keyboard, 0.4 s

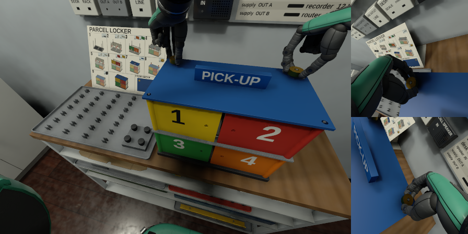R 276 188 309, 0 100 -1, -42 1 91, 20, tips 16 29 124, 23 63 126, 5 64 125, -10 40 62, -21 40 56. L -9 187 391, -1 100 0, 30 0 -95, 20, tips 17 -29 124, 24 -63 125, 6 -64 125, -10 -41 63, -21 -39 57. Base. Head 15 40. Camera 478, -3 74 67, 100 4 0

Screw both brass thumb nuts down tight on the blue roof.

R> r1 e44 x15 ring 0 1 -3 little -1 1 -3 L> f1 e43 x15 ring 0 0 -3 little -1 -1 -3
